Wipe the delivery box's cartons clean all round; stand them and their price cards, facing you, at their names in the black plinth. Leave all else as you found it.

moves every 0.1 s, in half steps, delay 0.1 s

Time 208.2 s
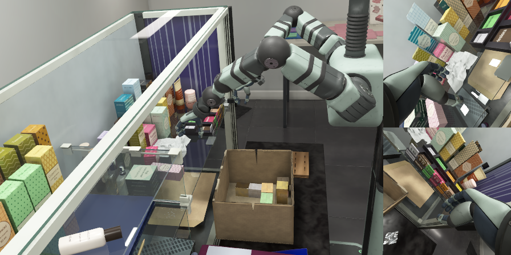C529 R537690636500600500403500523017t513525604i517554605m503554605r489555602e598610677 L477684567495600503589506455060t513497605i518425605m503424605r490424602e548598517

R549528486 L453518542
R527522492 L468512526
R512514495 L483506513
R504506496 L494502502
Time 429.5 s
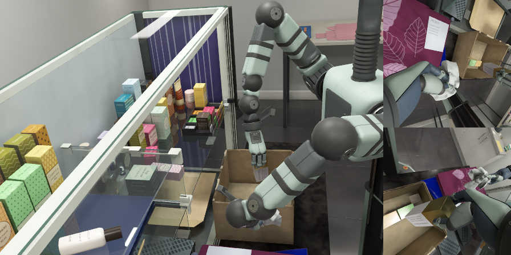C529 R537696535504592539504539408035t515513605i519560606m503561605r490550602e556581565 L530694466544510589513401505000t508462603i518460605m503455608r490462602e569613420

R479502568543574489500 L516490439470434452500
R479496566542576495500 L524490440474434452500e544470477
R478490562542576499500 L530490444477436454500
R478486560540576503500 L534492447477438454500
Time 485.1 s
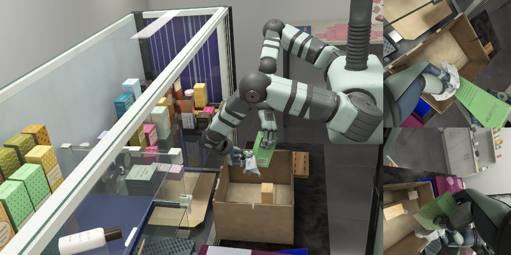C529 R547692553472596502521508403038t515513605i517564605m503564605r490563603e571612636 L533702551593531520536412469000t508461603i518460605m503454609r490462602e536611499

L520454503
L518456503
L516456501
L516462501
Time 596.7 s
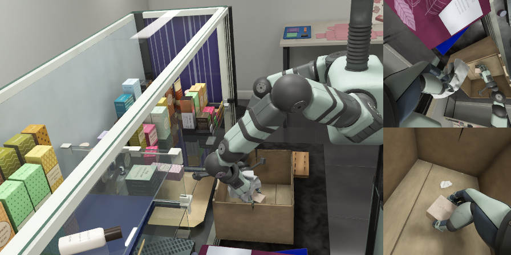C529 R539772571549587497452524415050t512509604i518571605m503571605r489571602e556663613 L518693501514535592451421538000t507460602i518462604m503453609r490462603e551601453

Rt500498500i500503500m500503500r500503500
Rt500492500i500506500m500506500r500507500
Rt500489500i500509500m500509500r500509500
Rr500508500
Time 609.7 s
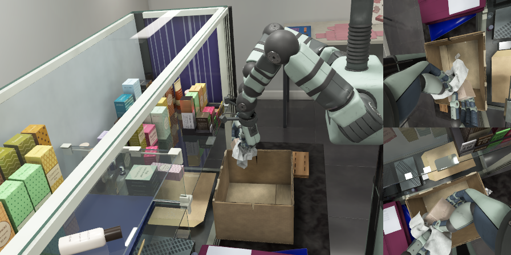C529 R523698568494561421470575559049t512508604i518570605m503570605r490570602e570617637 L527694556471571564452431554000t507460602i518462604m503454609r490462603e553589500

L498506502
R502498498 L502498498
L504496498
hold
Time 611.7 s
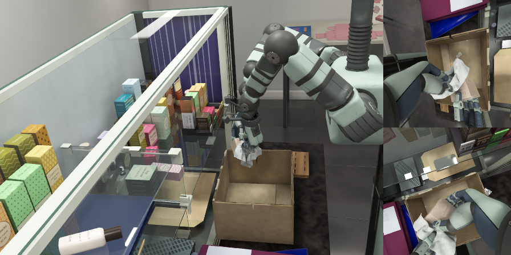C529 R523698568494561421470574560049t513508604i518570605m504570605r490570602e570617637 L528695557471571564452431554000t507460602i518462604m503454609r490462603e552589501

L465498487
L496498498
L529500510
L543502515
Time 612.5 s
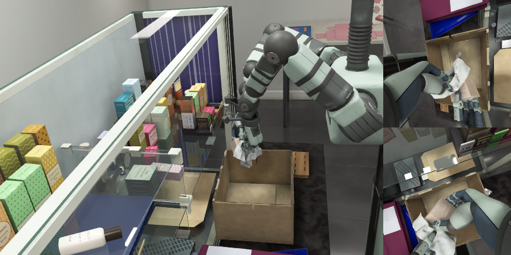C529 R523698568494561421470574560049t513508604i518570605m504570605r490570602e570617637 L528695557471571564452431554000t507460602i518462604m503454609r490462603e552589501

L465494485
L483486481
R506496498500496502500 L505478480502502498500
R510496493501474514500 L516484475511508489500
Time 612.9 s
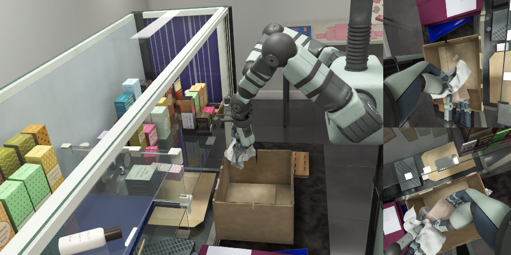C529 R523698568495561421469574559049t513508604i518570605m504570605r490570602e570617637 L523692554472571565452431554000t507460602i518462604m503454609r490462603e552588497

R511494485500452526500 L520494472522514478500
R511494481500442530500 L520500470530518476500
R511494481500438530500 L518502471532520478500
R513492481498440530500 L513506487533524482500
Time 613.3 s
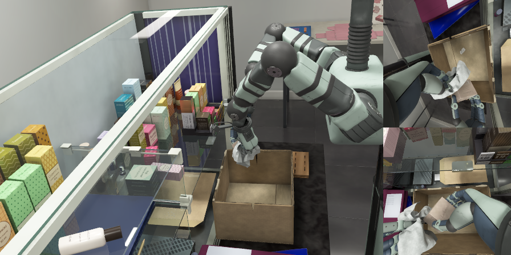C529 R526697564515562423433564538049t513508604i518570605m504570605r490570602e573618641 L528691548492559581446429546000t507460602i518462604m503453609r490462603e547593481

R515492483498440530500 L506510504533526486500
R515492485500440532500 L494510506531526492500
R513492483500444530500e500512506 L490506501530526494500
R509494489499464518500 L494502498520516497500
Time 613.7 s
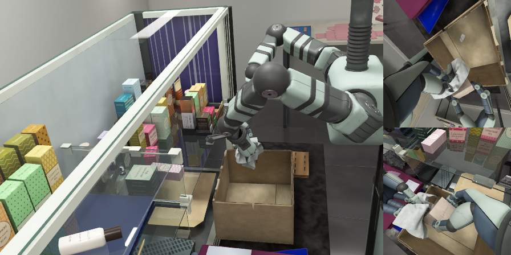C529 R529696561532567434411545502049t513508604i518570605m504570605r490570602e574620643 L527692549514537592449423539000t507460602i518462604m503453609r490462603e541603474

R504496496
hold
L504498500
hold
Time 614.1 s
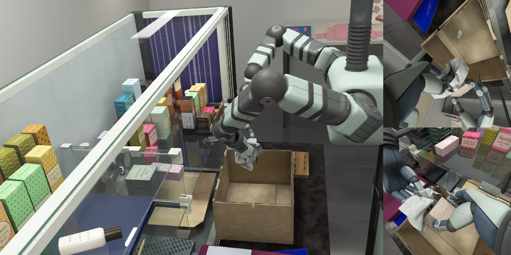C529 R530695561534568435410543497049t513508604i518570605m504570605r490570602e574620643 L527692549516534593449422538000t507460602i518462604m503453609r490462603e540604474

hold
hold
hold
hold
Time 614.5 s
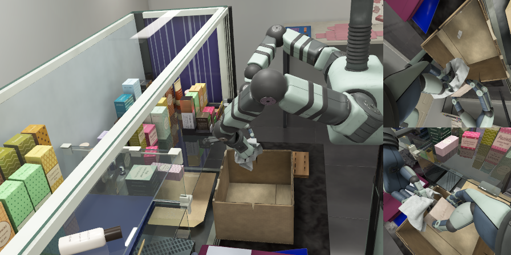C529 R529695561534568435410543497049t513508604i518570605m504570605r490570602e574620643 L527692549516534593449422538000t507460602i518462604m503453609r490462603e540604474

hold
hold
L502500502
L502502506
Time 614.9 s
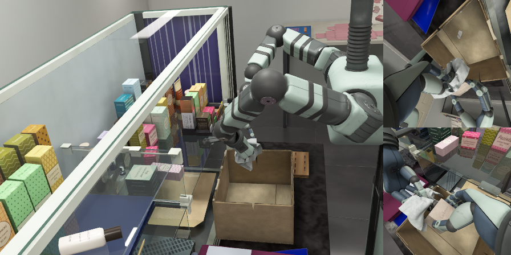C529 R530695561534568435410543497049t513508604i518570605m504570605r490570602e574620643 L527692549516535592449422538000t507460602i518462604m503453609r490462603e540604474

L505502508
L505502508
L505502508498502500500
L505502510
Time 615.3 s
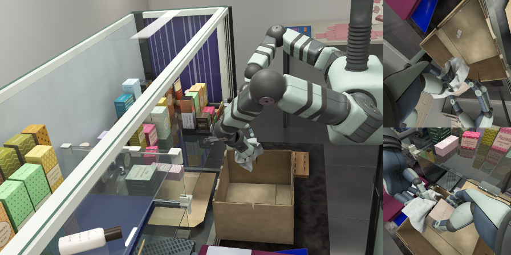C529 R530695561534568435410543497049t513508604i518570605m504570605r490570602e574620643 L527693551516535592450423538000t507460602i518462604m503453609r490462603e540605475

L505504510
L505504508
L503502508
R502498498 L502498498
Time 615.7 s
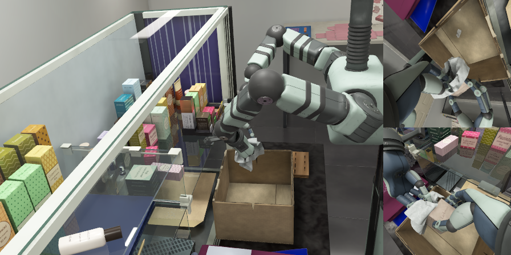C529 R529696561534568435410543498049t512508604i518570605m504570605r490570602e575620643 L528694553517535592449423539000t507460602i518462604m502453609r490462603e539605477

L502496494
hold
hold
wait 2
L486516499
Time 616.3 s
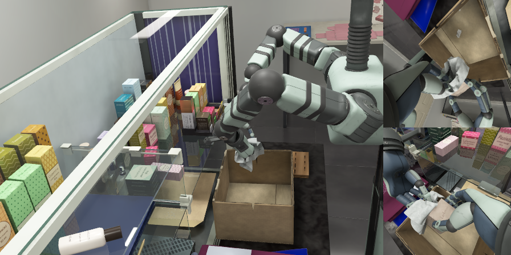C529 R529695561534568435410543497049t513508604i518570605m504570605r490570602e574620643 L528693552517535592450423539000t507460602i518462604m503453609r490462603e539605476

L478530498
L502516498
L534494498
L552484498
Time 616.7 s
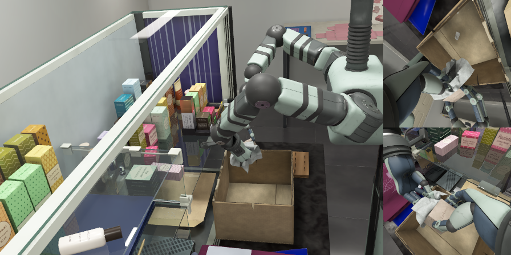C529 R529696561534568435410543497049t513508604i518570605m504570605r490570602e574620643 L526697552517535592449423539000t507460602i518462604m503453609r490462603e538607477

R506496498 L548486499
L512500499
Rt504534492m500488498 L474514500
L456522499
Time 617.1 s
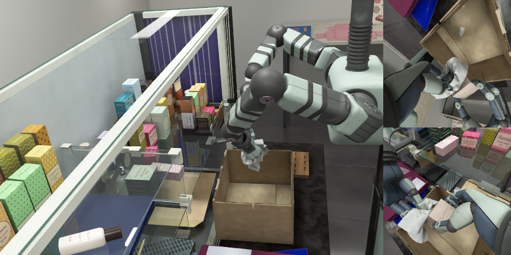C529 R530695561534568435410543497049t512508604i518569606m504570605r490570602e575620643 L532696551517535592450423539000t507460602i518462604m503453609r490462603e539606476

L462520499
L496500500
L530478504
L545466507
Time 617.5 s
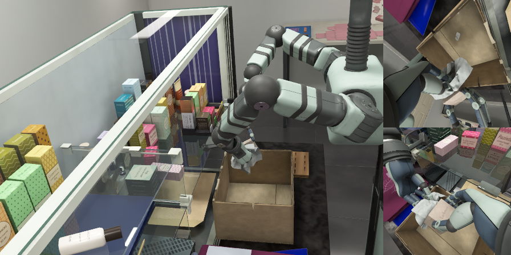C529 R529696561534568435410543497049t513507604i518569606m503569605r490569602e575620643 L527698551517535592449423539000t507460602i518462604m503453609r490462603e538607476

L539470507
L504488506
L470506504
L452514503
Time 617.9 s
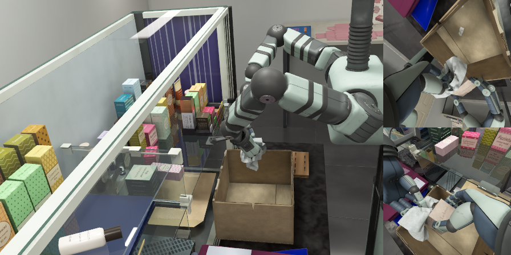C529 R530695561534568435410543497049t512508604i518569606m503569605r490569602e575620643 L531694552517535592450423539000t507460602i518462604m503453609r490462603e539606476

L454512499
L473500486
R506496496500496504500 L494490470504500502500
R515490489505472520500 L513500461516506501500
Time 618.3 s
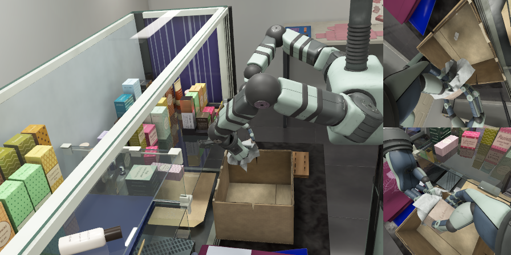C529 R529695561534568435410543497049t514507604i518569606m503569605r490569602e575620643 L522695551517535592450423539000t507460602i518462604m503453609r490462603e538608475

R522486478509446537500 L527516460530516498500
R522484474509434545500 L531524458534522500500
R522484476509432545500 L527522462534524506500
R524486478509434545500 L523510484531528510500
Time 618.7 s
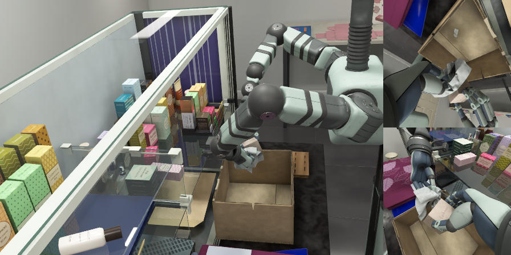C529 R534693557536582455410518461049t514507604i518569606m503569605r490569602e574617642 L528698542529515595454415527000t507460602i518462604m503453609r490462603e537615466

R526484478509434547500e495490488 L516500505525530514500
R529484480509432547500e495488488 L511490509519530517500
R529484482509438543500e495484486 L504486506515530519500
R517490489506462526500 L500490502509520513500
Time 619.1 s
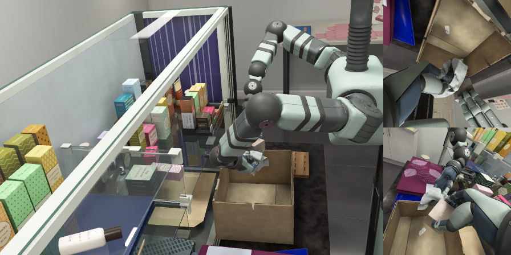C529 R539690553521595477438495421049t514507604i518569606m503569605r490569602e574614639 L531697542548502587469407519000t507460602i518462604m503453609r490462603e536616469

R508496493 L500496500502506504500
R502500498
R502500500500500500500
Rt500534492 L504498500
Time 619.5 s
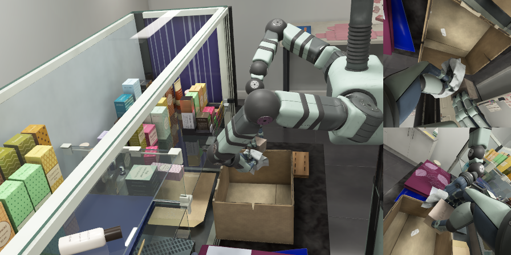C529 R540690552517597481448492415049t514507604i518569606m503569605r490569602e573613639 L531696542553502585474405519000t507460602i518462604m503453609r490462603e535616470

hold
hold
hold
R502498500
